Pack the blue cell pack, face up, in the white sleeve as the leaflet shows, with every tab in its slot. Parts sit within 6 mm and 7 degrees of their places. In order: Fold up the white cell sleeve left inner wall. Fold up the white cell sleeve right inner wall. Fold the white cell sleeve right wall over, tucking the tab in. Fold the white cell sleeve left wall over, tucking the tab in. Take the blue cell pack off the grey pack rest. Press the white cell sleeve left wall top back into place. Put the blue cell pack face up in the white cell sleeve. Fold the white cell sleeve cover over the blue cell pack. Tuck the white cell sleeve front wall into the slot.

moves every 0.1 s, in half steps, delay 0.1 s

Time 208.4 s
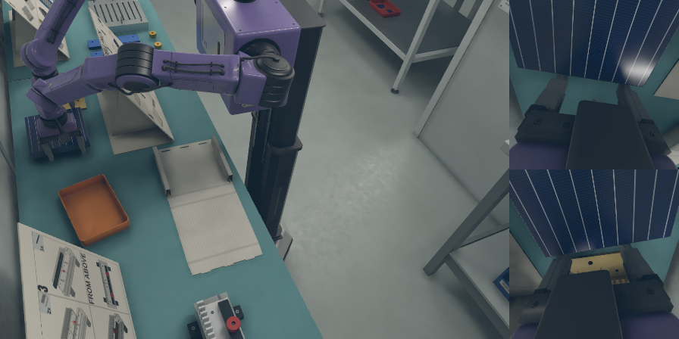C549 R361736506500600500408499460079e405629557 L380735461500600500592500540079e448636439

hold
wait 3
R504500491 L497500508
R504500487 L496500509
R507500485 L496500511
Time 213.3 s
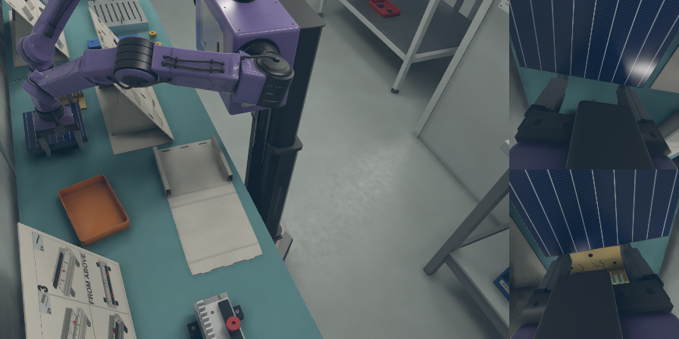C549 R361730506499600502408500460079e406625556 L379729461502600497592500540079e448633440

R513468474 L496468524
R513460474 L496460524
R513454474 L498454524
R515448474 L496446524
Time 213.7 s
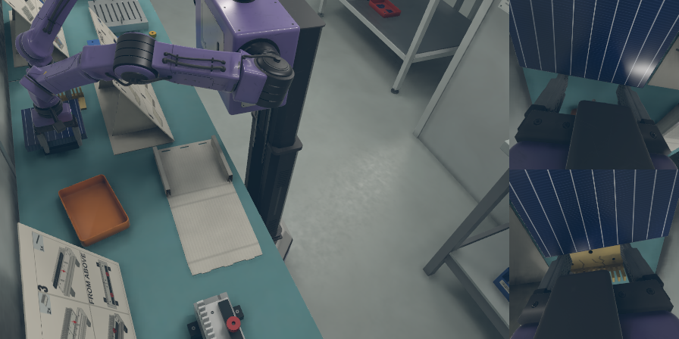C549 R361726506499600502408500460079e406623557 L379725461502600497592500539079e449631440

R515444474 L498442524
R515438472 L498436524
R517434473 L498434522
R517428473 L500430522
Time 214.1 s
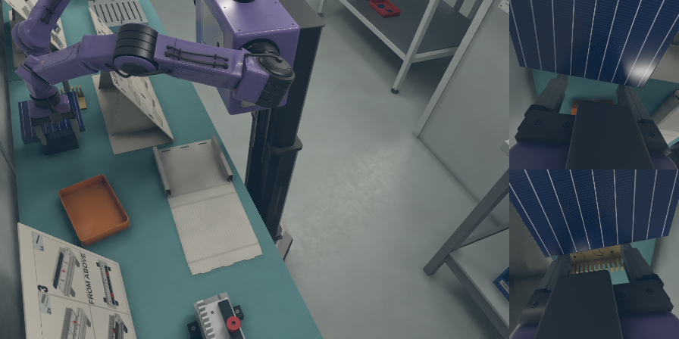C549 R361717506499600502408500460079e408617559 L379716461501600497592500540079e450623438

R517426471 L500426520
R519422471 L503422519
R520420469 L503420519
R522418469 L505418517
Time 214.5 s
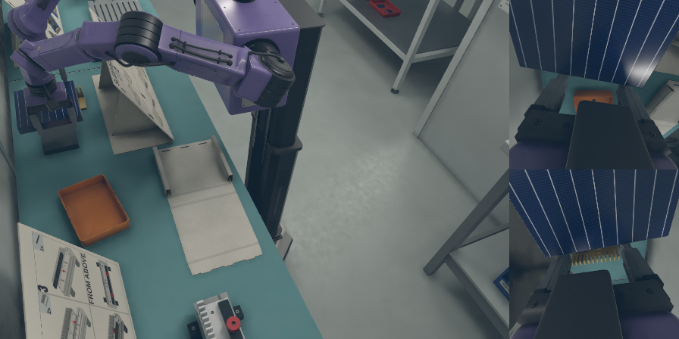C549 R362707505499600502408500460079e410612560 L380706460501600497592500540079e452617437

R522418469 L505416517
R524416468 L507416516
R524416468 L509416516
R526416466 L510416514
